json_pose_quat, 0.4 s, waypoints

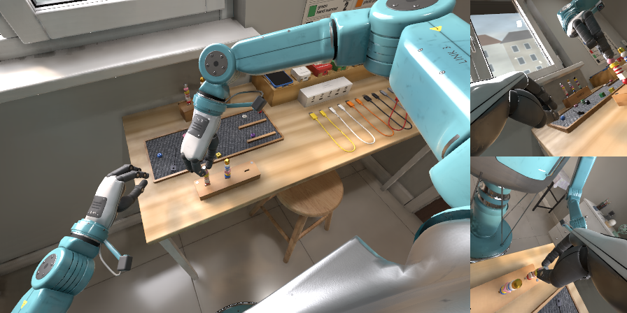R 447 -115 100, -1 -1 -100, -45 89 0, 1, tips 15 34 124, 16 56 125, 7 44 68. L 519 21 55, 50 -64 -59, -54 30 -79, 2, tips 15 -38 124, 21 -55 125, 4 -56 125. Base. Camera 165 -36 525, 52 -29 -80, -49 -87 0
{"right": {"position": [0.447, -0.115, 0.100], "rotation": [0.005, 0.234, -0.972, 0.002], "gripper": 0.001, "thumb": [0.015, 0.034, 0.124], "index": [0.016, 0.056, 0.125], "middle": [0.007, 0.044, 0.068]}, "left": {"position": [0.519, 0.021, 0.055], "rotation": [0.093, -0.389, 0.801, -0.445], "gripper": 0.002, "thumb": [0.015, -0.038, 0.124], "index": [0.021, -0.055, 0.125], "middle": [0.004, -0.056, 0.125]}, "base": [0.000, 0.000, 0.000]}

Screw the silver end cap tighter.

{"right": {"position": [0.447, -0.114, 0.099], "rotation": [0.004, 0.092, -0.996, 0.000], "thumb": [0.016, 0.039, 0.123], "index": [0.017, 0.052, 0.124], "middle": [0.006, 0.043, 0.068]}, "left": {"index": [0.021, -0.056, 0.125]}}
